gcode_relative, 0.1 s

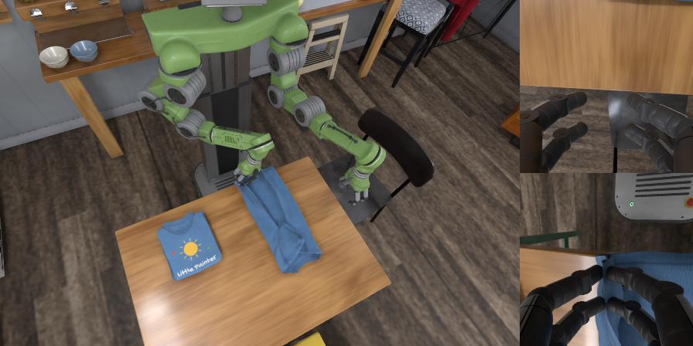R 298 -74 53, -1 -31 -95, -4 95 -31, 0, tips 19 -9 145, 18 6 143, -18 7 144, -18 -8 145. L 585 262 171, 10 1 -99, -99 0 -10, 40, tips 18 28 147, 18 -28 146, -18 -28 146, -18 28 146. Base. Camera 863 -344 1205, -43 27 -86, 44 90 6

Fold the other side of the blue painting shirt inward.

T1 G91 G1 X-2.2 Y5.8 Z-1.3 A-1.4 B-0.1 C-0.5 S0.2
T2 G91 G1 X0.0 Y0.0 Z0.0 A0.0 B0.0 C0.0 S40.2
